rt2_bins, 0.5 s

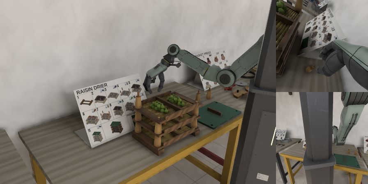R 110 640 159, 0 -1 -100, -62 78 0, 38, tips 19 27 148, 31 84 149, 8 85 150, -13 48 79. Base. Camera -1239 168 782, 84 36 -41, 40 -92 1

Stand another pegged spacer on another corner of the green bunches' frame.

0 129 126 95 128 128 128 171 128 128 128 128 128 128 128 128 128 128 128 128 128 128 128
